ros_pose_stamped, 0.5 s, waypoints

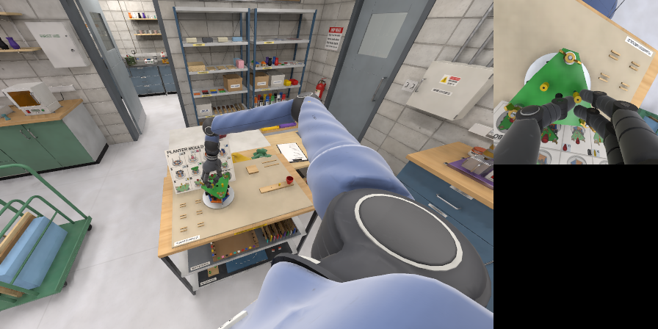R 767 -357 1021, -1 17 -99, 7 98 17, 0, tips 0 -12 176, 15 15 178, -15 7 176. Base. Camera 122 -65 1753, 57 -50 -65, -66 -75 0
pose: {position: {x: 0.7665, y: -0.3568, z: 1.0206}, orientation: {x: -0.032, y: -0.996, z: -0.084, w: 0.009}}
gripper: {position: 0.0005}
thumb: {thumb_x: 0.0000, thumb_y: -0.0117, thumb_z: 0.1762}
index: {index_x: 0.0152, index_y: 0.0153, index_z: 0.1778}
middle: {middle_x: -0.0152, middle_y: 0.0072, middle_z: 0.1761}
base: {forward: 0.0000, left: 0.0000, turn_left: 0.000}

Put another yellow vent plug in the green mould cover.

pose: {position: {x: 0.7662, y: -0.3556, z: 1.0141}, orientation: {x: -0.031, y: -0.997, z: -0.075, w: -0.003}}
gripper: {position: 0.0000}
thumb: {thumb_x: 0.0000, thumb_y: -0.0070, thumb_z: 0.1743}
index: {index_x: 0.0152, index_y: 0.0088, index_z: 0.1752}
middle: {middle_x: -0.0152, middle_y: 0.0078, middle_z: 0.1765}
